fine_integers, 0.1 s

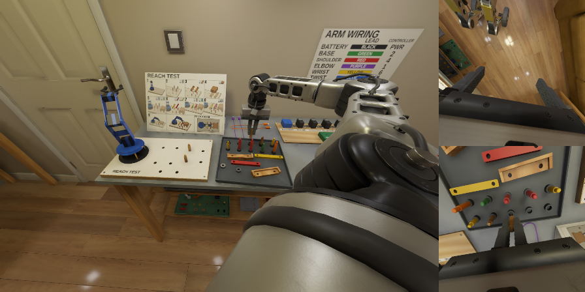R 352 -567 83, 0 0 -100, 78 62 0, 10. L 236 327 343, 0 0 -100, 0 100 0, 110. Base. Head -48 40. Camera 97 -64 454, 51 -57 -64, -75 -67 0
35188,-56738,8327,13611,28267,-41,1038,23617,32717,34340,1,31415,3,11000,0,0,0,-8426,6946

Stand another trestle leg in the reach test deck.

36311,-53927,11466,13619,28293,-43,0,23626,32728,34335,0,31415,0,11000,-1,0,1,-8420,6944
